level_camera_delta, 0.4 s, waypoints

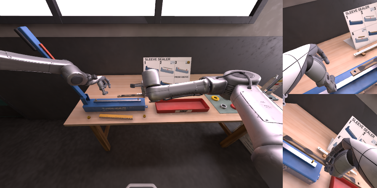R 21 417 489, -1 100 7, -3 -8 100, 9, tips 16 37 134, 24 63 135, 8 63 135, -11 47 60. L -223 399 510, 37 93 4, -5 6 -100, 24, tips 15 -23 122, 17 -79 123, 7 -47 80, -11 -44 71. Base. Head 0 40. Camera 550, 0 65 76, 100 0 0

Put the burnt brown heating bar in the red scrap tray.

R666504501500499499491t503539480i497480491m498482491r500499500 L620518559513485508500t500500500i500500500m500500500r500500499 B500500500
